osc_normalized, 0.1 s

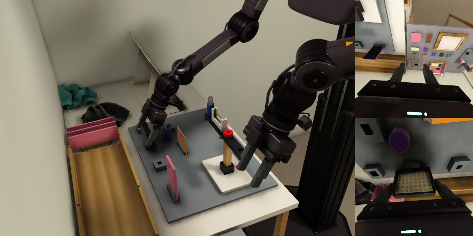R 619 -202 79, 50 0 -87, 0 100 0, 108. L 494 299 268, 42 0 -91, 1 100 1, 48. Base. Camera 801 734 777, -26 -79 -56, -93 35 -6

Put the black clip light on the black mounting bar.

[0.002, 0.001, 0.000, 0.000, 0.000, 0.000, -0.24, 0.000, 0.000, 0.000, 0.000, 0.000, 0.000, 0.12, 0.000, 0.000, 0.000]
